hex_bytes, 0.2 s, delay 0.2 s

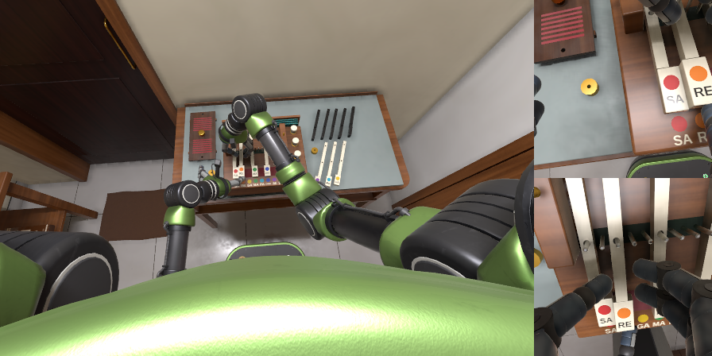R -96 765 397, 10 99 -7, 99 -9 8, 17, tips 0 -18 145, 12 17 146, -12 17 147. L -160 777 315, -4 77 63, 98 16 -13, 126, tips 0 76 145, 12 -74 146, -12 -74 146. Base. Camera 918, 0 93 37, 100 0 0

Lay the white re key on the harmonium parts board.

7FF7DC8AA800800800DD38008008008008008008008008008277FA7D880080080011B800800800800800800800800800800800800
